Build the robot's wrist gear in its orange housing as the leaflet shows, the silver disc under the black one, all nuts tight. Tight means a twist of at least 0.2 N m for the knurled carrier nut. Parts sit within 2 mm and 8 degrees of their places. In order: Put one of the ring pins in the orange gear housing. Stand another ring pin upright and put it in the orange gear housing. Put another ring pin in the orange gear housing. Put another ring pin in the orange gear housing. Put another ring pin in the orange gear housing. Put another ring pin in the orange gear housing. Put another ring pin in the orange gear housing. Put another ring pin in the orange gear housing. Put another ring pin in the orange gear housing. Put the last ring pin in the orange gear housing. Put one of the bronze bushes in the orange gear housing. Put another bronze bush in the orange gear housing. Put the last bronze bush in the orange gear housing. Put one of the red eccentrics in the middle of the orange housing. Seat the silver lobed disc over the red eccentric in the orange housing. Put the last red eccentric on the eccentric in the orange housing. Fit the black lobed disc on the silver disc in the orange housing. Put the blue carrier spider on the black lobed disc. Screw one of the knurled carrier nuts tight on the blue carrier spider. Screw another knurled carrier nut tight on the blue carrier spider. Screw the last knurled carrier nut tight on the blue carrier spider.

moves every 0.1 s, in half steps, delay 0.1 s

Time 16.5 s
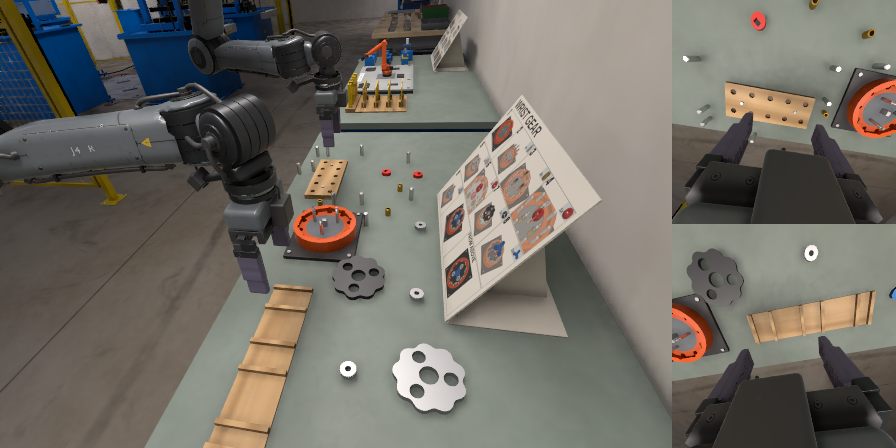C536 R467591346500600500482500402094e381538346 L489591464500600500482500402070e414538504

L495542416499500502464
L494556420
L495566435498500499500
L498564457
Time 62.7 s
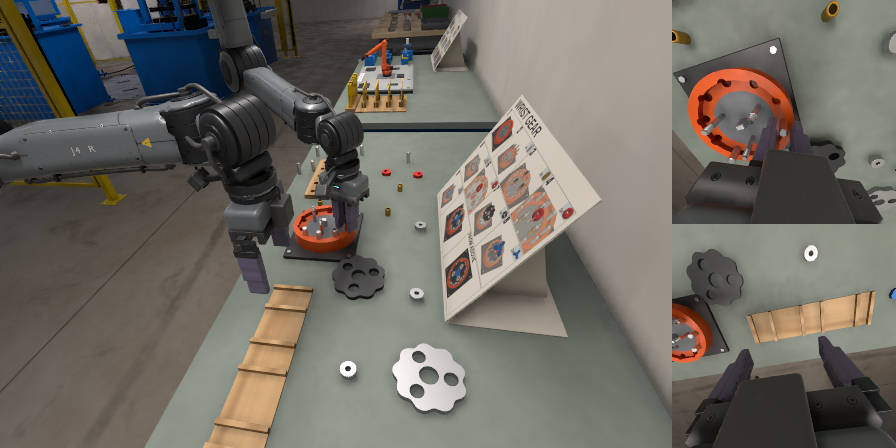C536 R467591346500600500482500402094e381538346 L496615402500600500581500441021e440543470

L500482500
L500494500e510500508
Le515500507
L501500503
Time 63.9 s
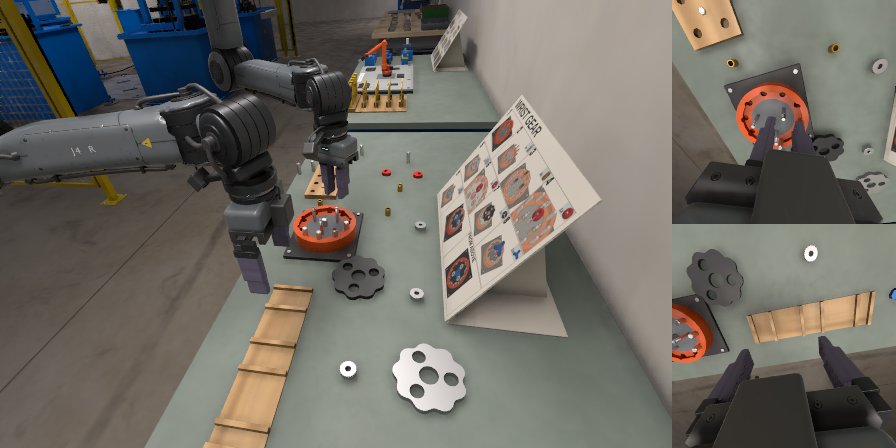C536 R467591346500600500482500402094e381538346 L488600421500600500580500441026e426544481

L461502597
L461502597
L460502598
L461502597
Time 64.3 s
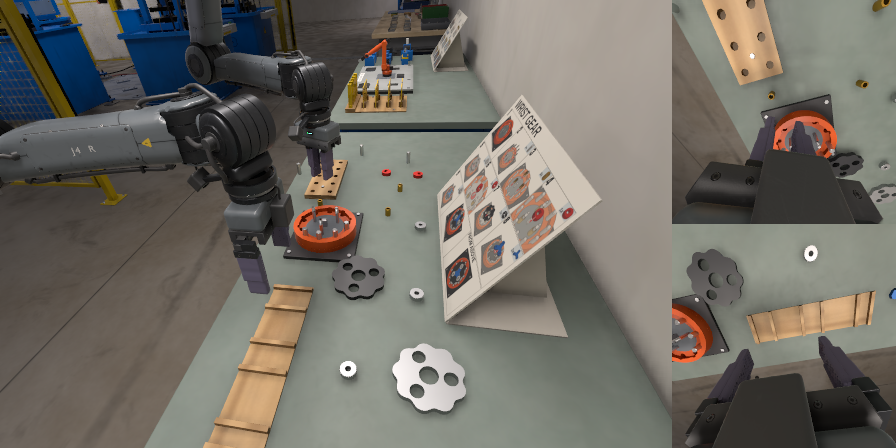C536 R467591346500600500482500402094e381538346 L479600442500600499581500441026e409540491

L463500597
L463500597
L461500595
L461500595
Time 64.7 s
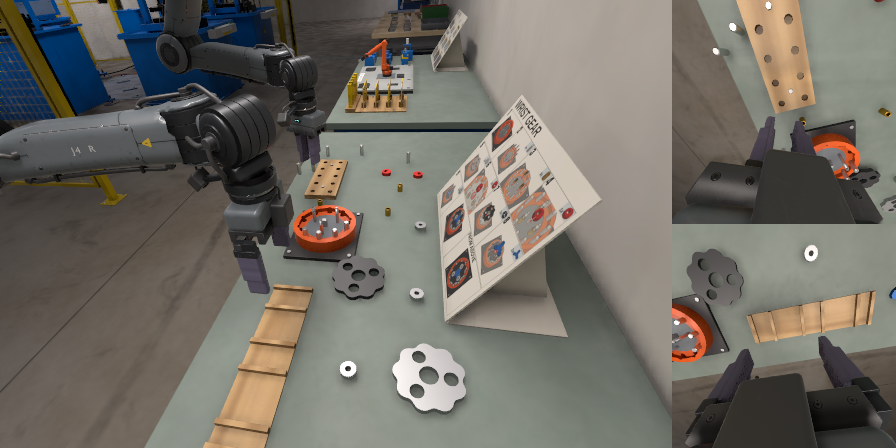C536 R467591346500600500482500402094e381538346 L471600464500600499580500441026e391532493

L461500595
L461506595
L465516590e472484440
L470530574e489492482
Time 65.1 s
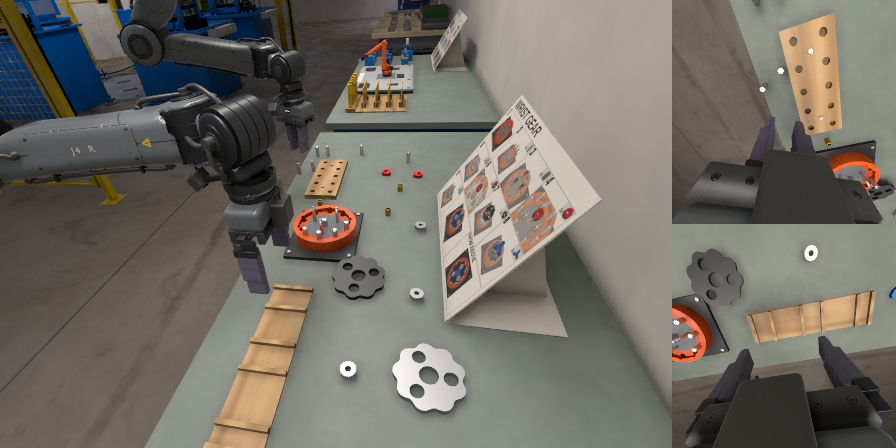C536 R467591346500600500482500402094e381538346 L463602482500600499581500441026e380525479

L481548550e495494539
L490552530e498494561
L495540513e502496549
L499524502e504498531
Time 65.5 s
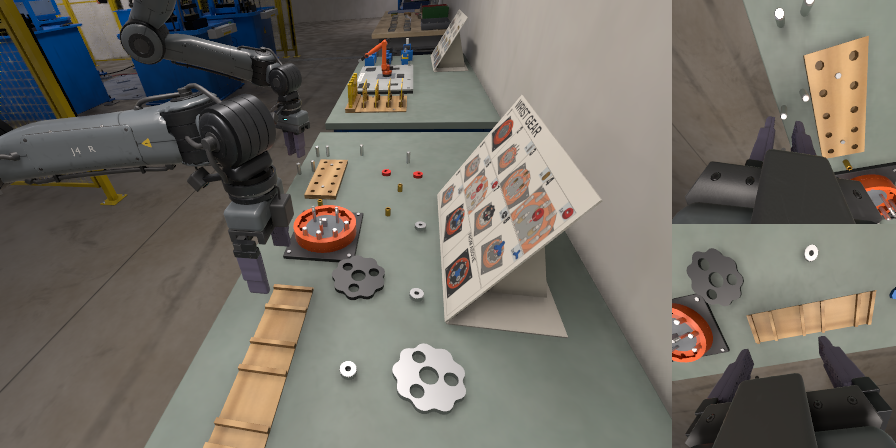C536 R467591346500600500482500402094e381538346 L460612489500600500580500441026e379524488

L501510498e503498516
L501502498
hold
hold
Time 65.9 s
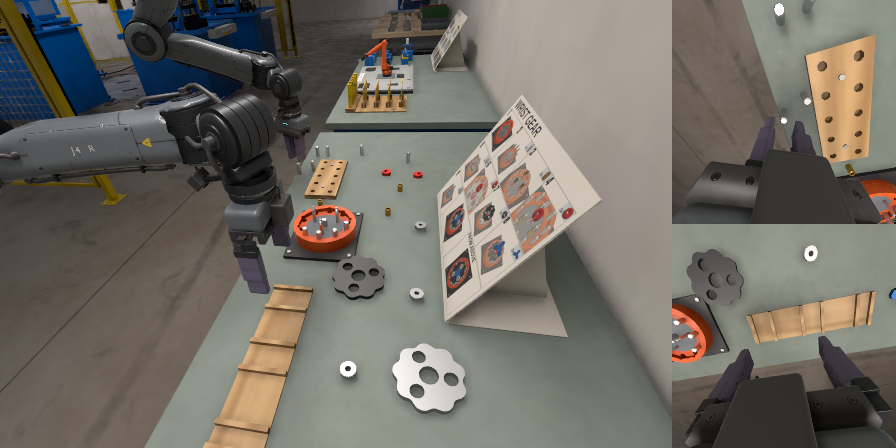C536 R467591346500600500482500402094e381538346 L460614489500600500581500441026e379524490

hold
L500506500
L500514500
L499526502
L500532500
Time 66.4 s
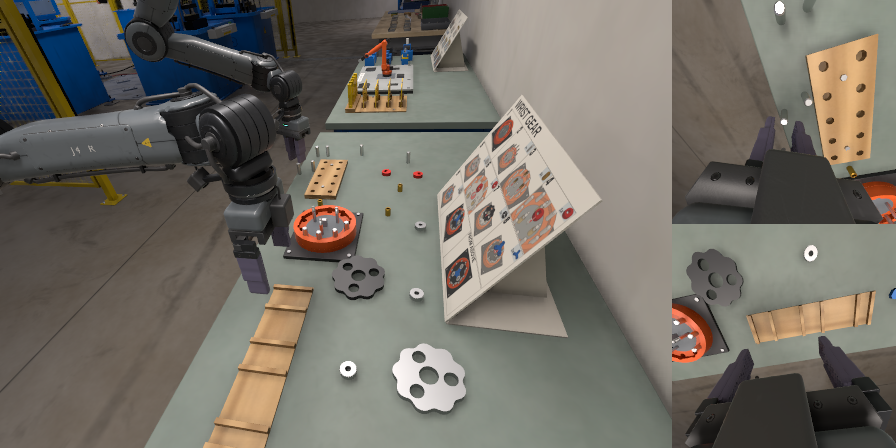C536 R467591346500600500482500402094e381538346 L460616489500600500581500441026e380524493

L502526501
L500518500
hold
L500502500
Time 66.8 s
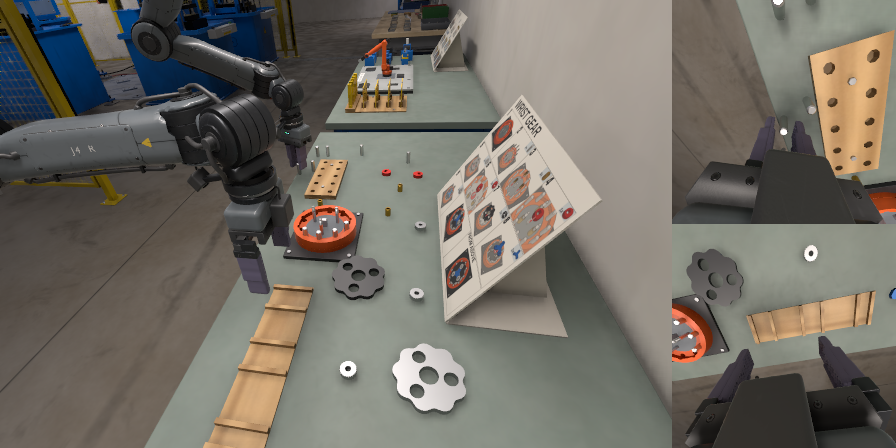C536 R467591346500600500482500402094e381538346 L460621489500600500581500441026e382525496

hold
L500500500500500500473
hold
hold
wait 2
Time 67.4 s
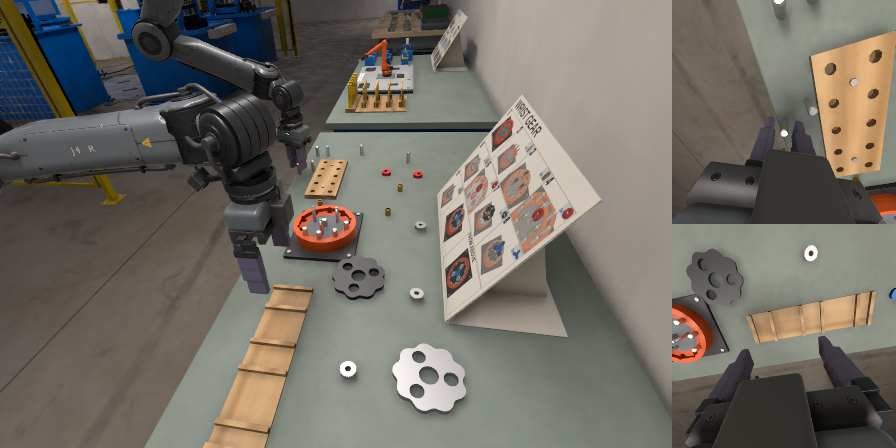C536 R467591346500600500482500402094e381538346 L460621490500600500581500441011e382525496

hold
hold
hold
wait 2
L502490488
